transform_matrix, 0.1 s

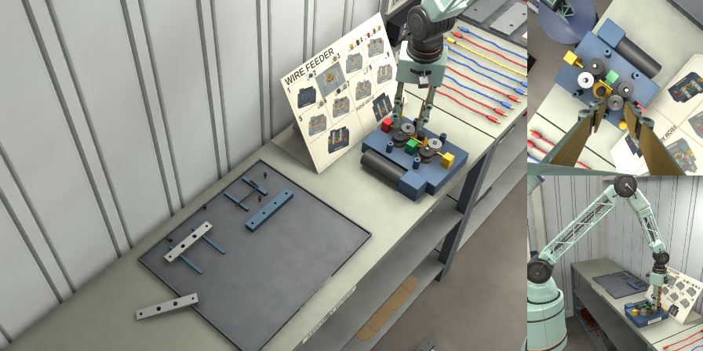R 704 -243 880, 0 0 -100, 87 49 0, 46. Base. Camera 122 929 2099, 46 -46 -76, -73 -69 -3
matrix: -0.489 0.873 -0.002 0.704 0.873 0.489 -0.001 -0.243 0.000 -0.002 -1.000 0.880; gripper: 0.046
base: 0.000 0.000 0.000

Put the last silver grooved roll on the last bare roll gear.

matrix: -0.488 0.873 -0.002 0.704 0.873 0.488 -0.001 -0.243 0.000 -0.002 -1.000 0.880; gripper: 0.053
